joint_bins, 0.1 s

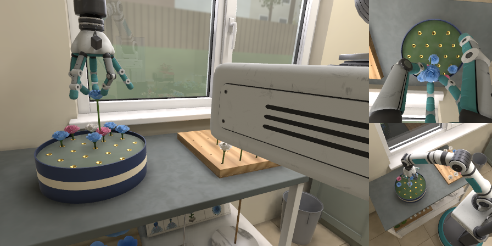R joints -19 36 89 0 55 -5, 624 199 264, 1 0 -100, 91 42 1, 38, tips 0 -27 146, 90 -29 145, 16 22 147, -16 22 146, -100 -33 140. Torso joints 767. Base. Camera 8 370 347, 76 -59 -28, -61 -79 3

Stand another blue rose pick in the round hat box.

123 136 113 128 136 133 37 128 128 128 128 128 128 128 128 128 128 128 128 128 128 128 128 128 128 128
